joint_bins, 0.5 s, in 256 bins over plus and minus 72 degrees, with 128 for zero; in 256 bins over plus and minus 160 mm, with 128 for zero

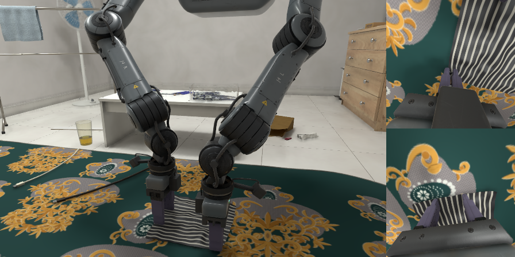R joints 50 12 -105 57 -49 -21 45, 403 -93 161, 0 0 -100, -100 4 0, 56. L joints 39 0 -63 30 -44 -40 2, 483 66 162, 4 0 -100, -100 -4 -4, 8. Torso joints 9. Base. Camera 977 156 584, -92 -26 -29, -27 96 -1

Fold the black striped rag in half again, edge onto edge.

128 128 128 128 128 128 128 151 128 130 128 130 127 129 128 24 128 128 128 128
